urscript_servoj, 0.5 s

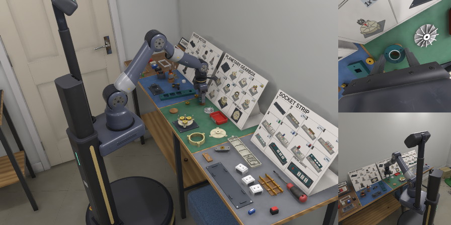R joints 15 51 73 1 55 13, 571 -131 39, 0 1 -100, -47 -88 -1, 56. Torso joints 524. Base. Camera -615 -1371 1088, 50 67 -55, 76 -64 -8
servoj([0.2560, 0.8986, 1.2747, 0.0146, 0.9654, 0.2265])
rq_move(126)
set_torso([0.524])
set_base([0.000, 0.000, 0.0000])

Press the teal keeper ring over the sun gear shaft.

servoj([0.3950, 0.6674, 1.5623, 0.0088, 0.9101, 0.4598])
rq_move(149)
